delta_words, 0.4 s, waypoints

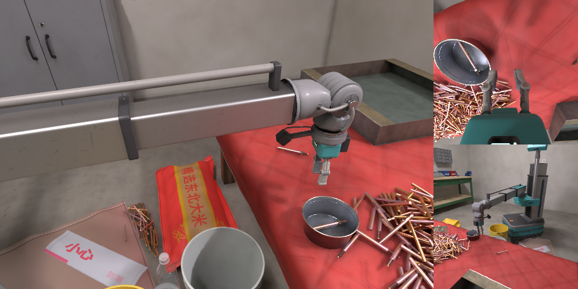R 217 430 502, 0 100 0, -2 0 100, 30. Camera 516, -2 56 83, 100 3 0

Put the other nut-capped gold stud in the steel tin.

R left 7 away 153 cw 20
